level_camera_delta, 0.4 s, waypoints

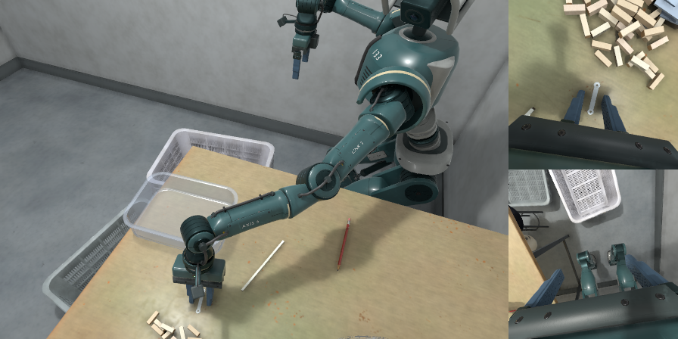R 163 577 1018, 0 100 0, 36 0 93, 110. L -122 789 309, -5 96 -26, -99 -1 12, 32. Camera 804, 1 73 68, 100 -1 0

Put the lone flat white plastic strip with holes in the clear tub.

R500499500 L500500500501500499488
